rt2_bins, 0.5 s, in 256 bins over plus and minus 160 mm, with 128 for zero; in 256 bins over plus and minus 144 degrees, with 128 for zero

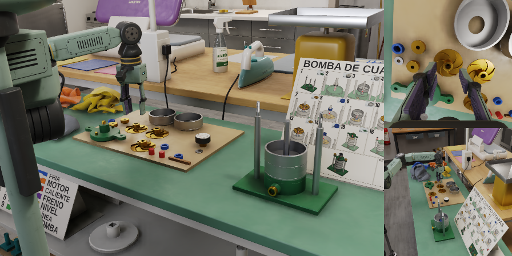R 716 189 82, -1 0 -100, 27 -96 0, 42. Base. Camera -210 -719 495, 75 55 -36, 58 -81 -4

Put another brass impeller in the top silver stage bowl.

0 127 128 118 128 128 128 167 128 128 128
